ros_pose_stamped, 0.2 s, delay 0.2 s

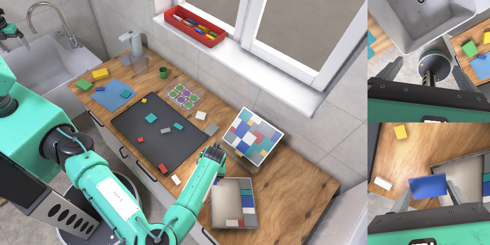R 334 -629 86, 1 1 -100, 42 -91 0, 77. L 348 507 304, 0 0 -100, 59 -80 0, 110. Base. Camera -38 -731 1065, 48 29 -83, 52 -85 0
right_pose: {position: {x: 0.3339, y: -0.6292, z: 0.0865}, orientation: {x: -0.977, y: -0.212, z: -0.006, w: 0.003}}
right_gripper: {position: 0.0768}
left_pose: {position: {x: 0.3481, y: 0.5065, z: 0.3037}, orientation: {x: 0.950, y: 0.313, z: -0.002, w: 0.000}}
left_gripper: {position: 0.1100}
base: {forward: 0.0000, left: 0.0000, turn_left: 0.000}

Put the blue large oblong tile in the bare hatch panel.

right_pose: {position: {x: 0.3014, y: -0.7276, z: 0.0788}, orientation: {x: -0.966, y: -0.257, z: 0.001, w: -0.001}}
right_gripper: {position: 0.0707}
left_pose: {position: {x: 0.3480, y: 0.5063, z: 0.3035}, orientation: {x: 0.950, y: 0.313, z: -0.002, w: 0.001}}
base: {forward: 0.0000, left: 0.0001, turn_left: 0.000}
